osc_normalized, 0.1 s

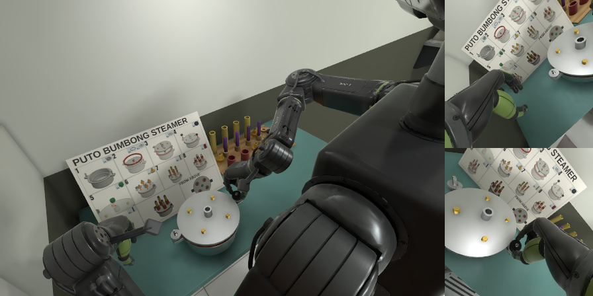R 345 44 927, 1 0 -100, 99 16 0, 12, tips 11 29 125, 18 66 125, 6 44 70, -10 41 62, -21 41 56. L 370 367 971, 0 0 -100, -93 36 0, 36, tips 15 -21 124, 24 -72 125, 7 -72 125, -10 -40 66, -21 -39 60. Base. Camera 11 356 1470, 61 -49 -62, -66 -75 -6

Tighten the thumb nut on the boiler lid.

[0.000, 0.000, 0.000, 0.000, 0.000, 0.000, 1.00, -0.010, -0.079, 0.018, -0.012, 0.077, 0.017, 0.000, 0.000, 0.000, 0.000, 0.000, 0.000, 0.000, 0.000, 0.000, 0.000, 0.000, 0.000, 0.000, 0.000, 0.000, 0.26, 0.000, 0.000, 0.000, 0.000, 0.000, 0.000, 0.000, 0.000, 0.000, 0.000, 0.000, 0.000, 0.000, 0.000, 0.000, 0.000, 0.000, 0.000]
